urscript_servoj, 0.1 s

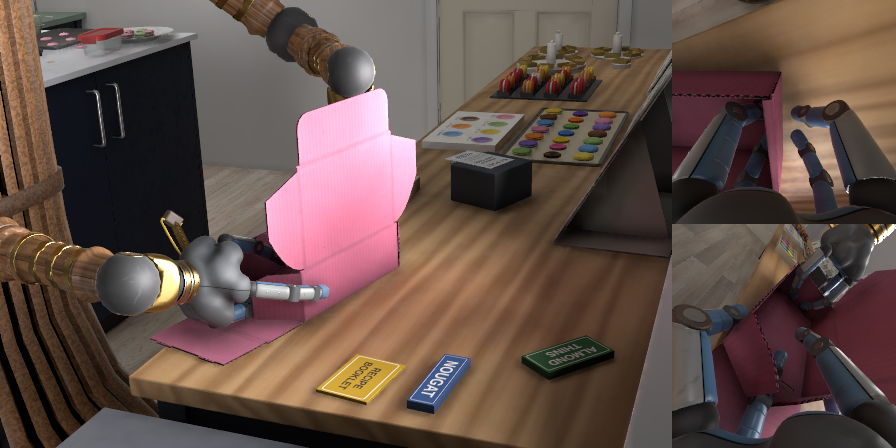R joints 68 4 -52 91 74 -94 2, 593 -149 839, 23 92 -33, 97 -24 1, 155, tips 0 -78 179, 32 5 189, 1 96 179, -14 8 184. L joints 37 51 -89 94 52 -88 -4, 652 69 832, 4 -8 -100, -49 87 -9, 36, tips 0 28 179, 27 0 179, 0 -28 178, -28 0 179. Torso joints 418. Base. Camera 1238 -1339 1411, -38 86 -34, 92 39 -5
servoj([1.1941, 0.0773, -0.9007, 1.5816, 1.2936, -1.6364, 0.0273]) # right
rq_move(53) # right
set_thumb([0.000, -0.078, 0.179]) # right
set_index([0.032, 0.005, 0.189]) # right
set_middle([0.001, 0.096, 0.179]) # right
set_ring([-0.014, 0.008, 0.184]) # right
servoj([0.6463, 0.8944, -1.5616, 1.6493, 0.9074, -1.5378, -0.0723]) # left
rq_move(208) # left
set_thumb([0.000, 0.028, 0.179]) # left
set_index([0.027, 0.000, 0.179]) # left
set_middle([0.000, -0.028, 0.178]) # left
set_ring([-0.028, 0.000, 0.179]) # left
set_torso([0.418])
set_base([0.000, 0.000, 0.0000])

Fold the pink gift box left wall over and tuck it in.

servoj([1.1949, 0.0865, -0.8941, 1.5387, 1.3294, -1.6320, 0.0035]) # right
rq_move(73) # right
set_thumb([0.000, -0.065, 0.178]) # right
set_middle([0.000, 0.086, 0.181]) # right
set_ring([-0.032, 0.004, 0.189]) # right
servoj([0.6494, 0.8963, -1.5723, 1.6249, 0.8900, -1.5393, -0.0797]) # left
rq_move(228) # left
set_index([0.015, 0.018, 0.173]) # left
set_middle([-0.012, -0.012, 0.172]) # left
set_torso([0.416])
